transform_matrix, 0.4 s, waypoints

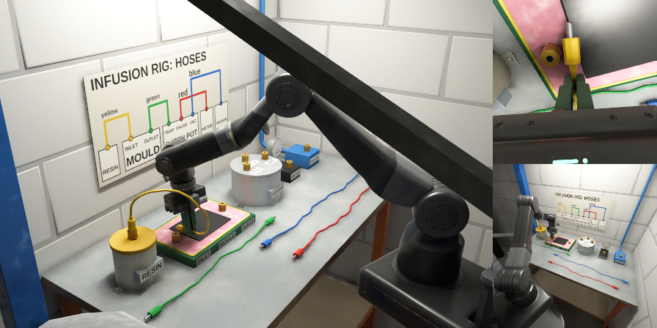R 560 381 70, -15 -1 -99, 10 -100 0, 5. Base. Camera -464 939 782, 74 -54 -40, -60 -80 -1
matrix: 0.984 0.098 -0.150 0.560 0.098 -0.995 -0.013 0.381 -0.151 -0.002 -0.989 0.070; gripper: 0.005
base: 0.000 0.000 0.000

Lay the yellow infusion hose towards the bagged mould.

matrix: 0.982 -0.112 -0.151 0.562 -0.110 -0.994 0.018 0.357 -0.152 -0.001 -0.988 0.085; gripper: 0.000
